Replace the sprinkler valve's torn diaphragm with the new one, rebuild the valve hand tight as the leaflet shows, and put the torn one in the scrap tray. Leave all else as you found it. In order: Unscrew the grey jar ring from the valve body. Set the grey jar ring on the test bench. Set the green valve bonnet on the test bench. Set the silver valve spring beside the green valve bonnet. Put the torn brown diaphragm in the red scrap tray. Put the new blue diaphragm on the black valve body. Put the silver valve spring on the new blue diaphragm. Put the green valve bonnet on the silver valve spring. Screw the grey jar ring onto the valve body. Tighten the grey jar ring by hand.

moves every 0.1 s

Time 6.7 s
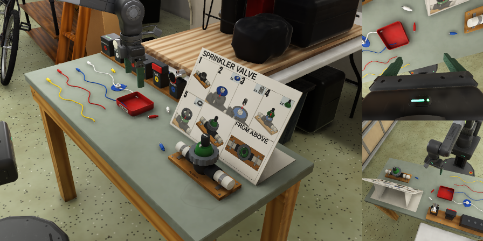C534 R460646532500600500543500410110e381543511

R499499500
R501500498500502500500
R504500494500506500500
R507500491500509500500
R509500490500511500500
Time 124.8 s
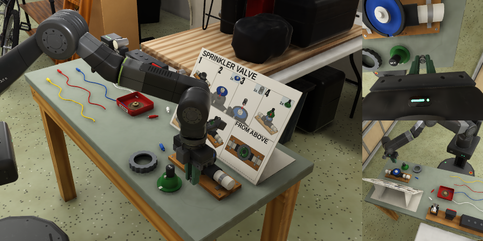C534 R507675441500600501563501422015e426583471

R503469516499500500497
R507475527499500500497
R510484534
R511489536
R510492534
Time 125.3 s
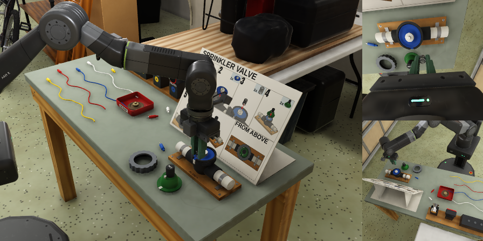C534 R512665457500600500563500422015e425580479

R509495531
R507497526
R506500523
R504503517
R502508510
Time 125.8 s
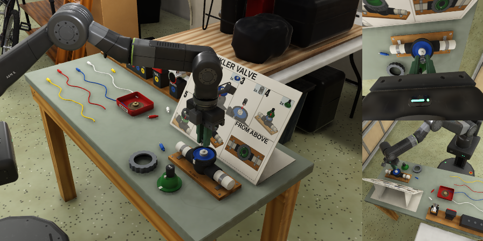C534 R516666468500600500562500422015e427583485

R500510504501500499500
R499510501
R499506500
hold
hold
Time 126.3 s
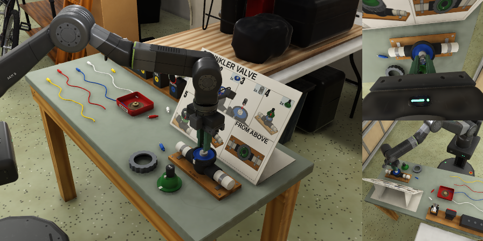C534 R516670469500600501563500422015e428585486

hold
R498498500500500500497
R498499500500500500497
R499499500499500500497
R499499501499500500497
R499499501500500500500
hold
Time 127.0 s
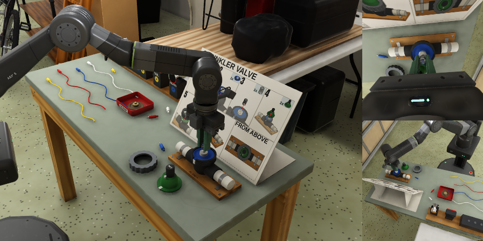C534 R516670469500600500562500422015e428585486

R499500500500500500497
R499500500500500500497
R499501501500500500497
R499501501500500500497
R499502501500500500497
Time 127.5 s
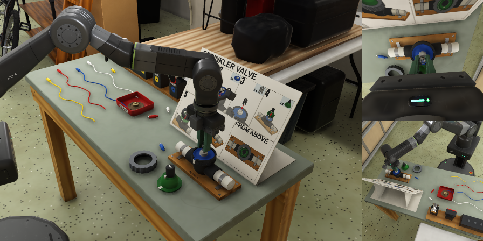C534 R516671469499600500562500422015e429585486

R499502500500500499497
R499502500500500499497
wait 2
R499499501500500500497
R498499501500500500497
R498499500500500500497
R499499500500500500497
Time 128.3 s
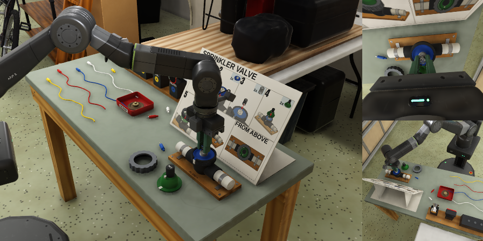C534 R516672469500600500562500422015e429585486

R499500500500500500497
R498501501500500500497
R498502500500500500497
hold
R499500500500500500497
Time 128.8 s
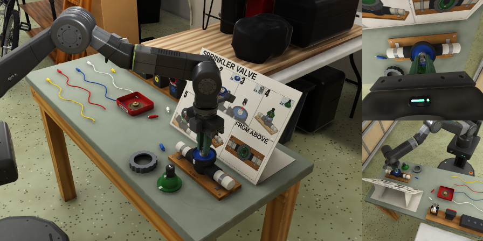C534 R516673469500600500562501422015e429586486

hold
hold
R499500500500500500524
hold
hold
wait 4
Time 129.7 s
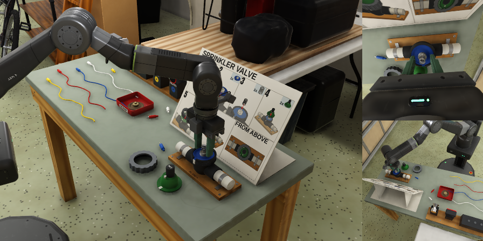C534 R516673469500600501562501422039e429586486

hold
R499494501
R499490501500500499504
R499485501
R498482500
R495479498
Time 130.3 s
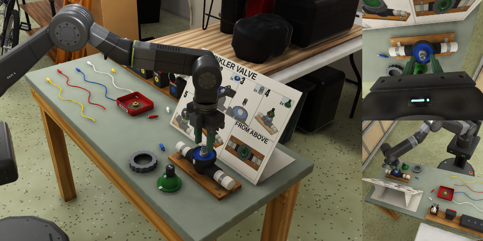C534 R516669469500600501562500422039e428584486

R490479496500500500504
R481486491
R473496486
R467503483
R465505483
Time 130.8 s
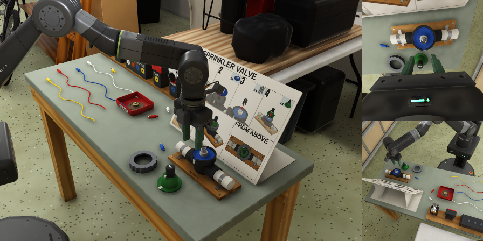C534 R505663463500600501562500422044e420572483

R465508483499500500503
R469513485
R478521490500500501494
R486527495
R493528498
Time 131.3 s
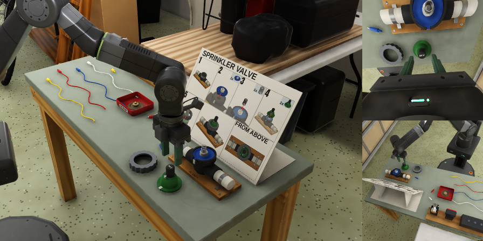C534 R492673456500600500562501422046e416567479

R497525500500500500505
R499521501
R499517501
R499512501
R499508501
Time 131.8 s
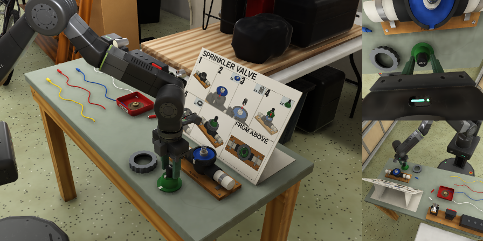C534 R492684456499600501562501422041e419571479

R499504501
hold
hold
R499498500500500499460
hold
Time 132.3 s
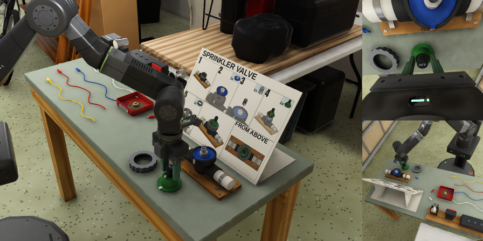C534 R492685457500600501562500422041e420572479

hold
R499499501
hold
hold
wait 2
R498495500
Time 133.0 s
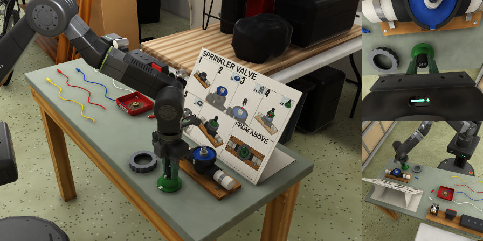C534 R492685457500600500562500422025e420572479

R498491500
R499486500
R499484501
R498480500
R498477500
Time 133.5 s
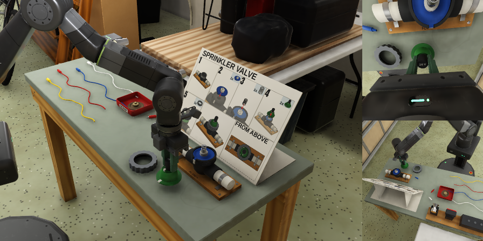C534 R491678457500600501562500422025e417568479

R499473500
R499471501
R500467501
R501464502
R507463504
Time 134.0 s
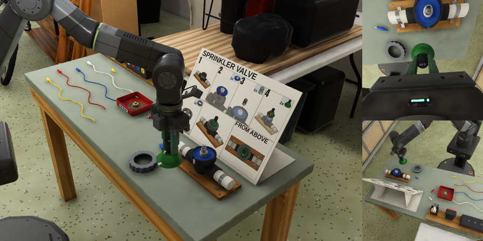C534 R492662457500600501562500422025e412562480

R514466507
R522475512
R528483516
R533489518
R534492519
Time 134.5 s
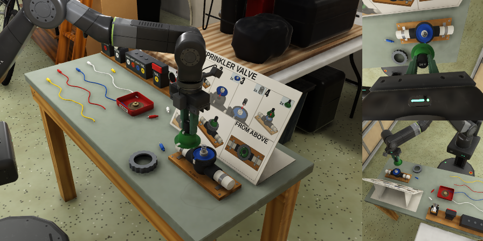C534 R505650463500600500562500422025e417568483

R530497517500500500500
R526501516
R517511511
R507520506
R501522502
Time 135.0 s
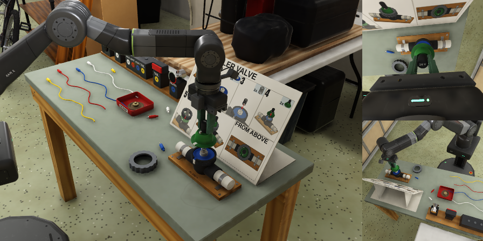C534 R517656470500600500562501422025e426581486

R499519501
R499515500
R499512500
R499509500
R499506500
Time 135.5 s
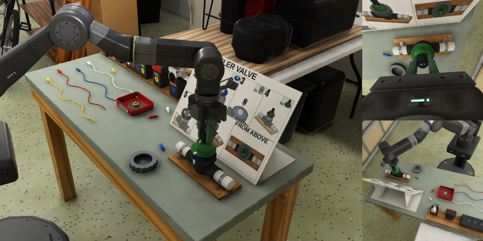C534 R517663470500600501562501422025e428584486

hold
hold
R498499501
hold
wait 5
R499499500
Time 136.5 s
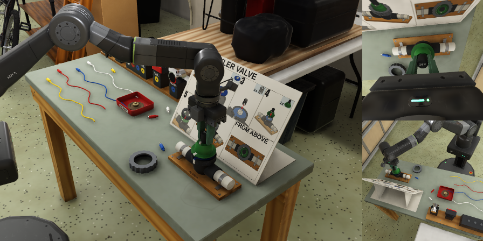C534 R517664470500600501562501422025e428584486

R500500500
R500502500
R499502500
R499501500
R499500500
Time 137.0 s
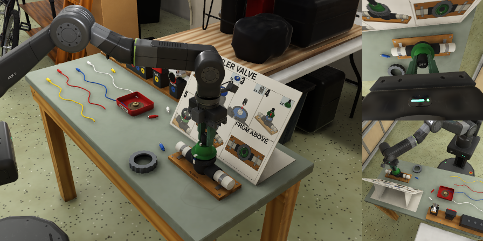C534 R517665470500600501562501422025e428585486

R499501500
hold
R498500501
hold
hold
